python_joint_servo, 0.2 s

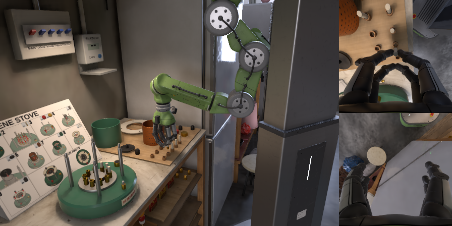R joints 14 -19 83 54 105 164 1, 466 -296 226, 0 0 -100, 0 100 0, 126, tips 18 -74 147, 18 74 147, -18 74 147, -18 -74 147. L joints 51 -41 41 108 128 138 106, 224 371 79, 0 0 -100, -88 -48 0, 5, tips 18 10 147, 18 -11 147, -18 -6 146, -18 6 146. Torso joints 760. Base. Camera -660 726 542, 87 -37 -33, -41 -91 -4
right.servo_j([0.250, -0.339, 1.456, 0.944, 1.840, 2.866, 0.020])
right.gripper.move(0.126)
right.move_thumb(0.018, -0.074, 0.147)
right.move_index(0.018, 0.074, 0.147)
right.move_middle(-0.018, 0.074, 0.147)
right.move_ring(-0.018, -0.074, 0.147)
left.servo_j([0.885, -0.721, 0.711, 1.891, 2.229, 2.407, 1.845])
left.gripper.move(0.005)
left.move_thumb(0.018, 0.010, 0.147)
left.move_index(0.018, -0.011, 0.147)
left.move_middle(-0.018, -0.006, 0.146)
left.move_ring(-0.018, 0.006, 0.146)
torso.move(0.760)
base.move(0.000, 0.000, 0.000)

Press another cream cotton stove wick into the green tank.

left.servo_j([0.938, -0.748, 0.853, 1.842, 2.124, 2.546, 1.687])
left.gripper.move(0.000)
left.move_thumb(0.018, 0.001, 0.143)
left.move_index(0.018, 0.003, 0.141)
left.move_middle(-0.018, 0.005, 0.141)
left.move_ring(-0.018, -0.005, 0.141)
